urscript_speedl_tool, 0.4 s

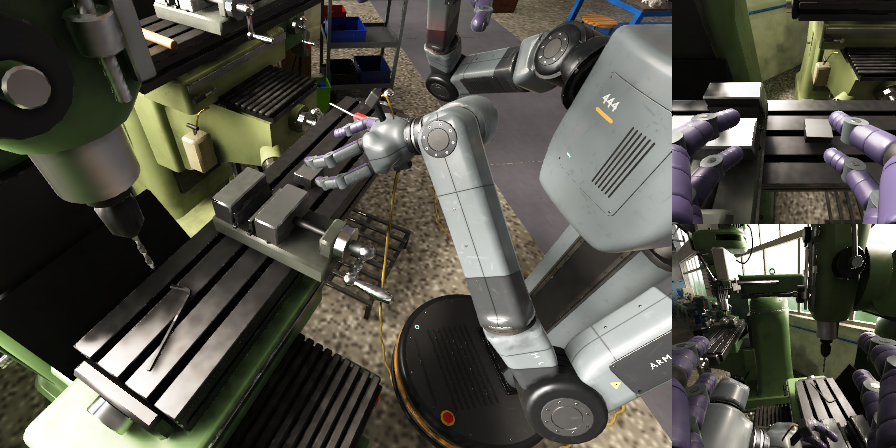R 120 136 545, -56 7 -83, -83 1 56, 151, tips 22 -87 176, 22 87 176, -22 87 176, -22 -87 176. L 12 431 567, -73 55 40, 49 1 87, 92, tips 22 56 176, 22 -55 176, -22 -55 176, -22 55 176. Camera 1575, 3 74 67, 100 -5 0

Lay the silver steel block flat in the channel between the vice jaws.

speedl(in_tool([0.000, 0.000, 0.000, 0.00, 0.00, 0.00]), a=5) # right
rq_move(0) # right
set_thumb([0.000, 0.000, 0.000]) # right
set_index([0.000, 0.000, 0.000]) # right
set_middle([0.000, 0.000, 0.000]) # right
set_ring([0.000, 0.000, 0.000]) # right
speedl(in_tool([0.011, 0.140, 0.174, -0.02, -0.17, -0.02]), a=5) # left
rq_move(100) # left
set_thumb([0.000, 0.000, 0.000]) # left
set_index([0.000, 0.000, 0.000]) # left
set_middle([0.000, 0.000, 0.000]) # left
set_ring([0.000, 0.000, 0.000]) # left
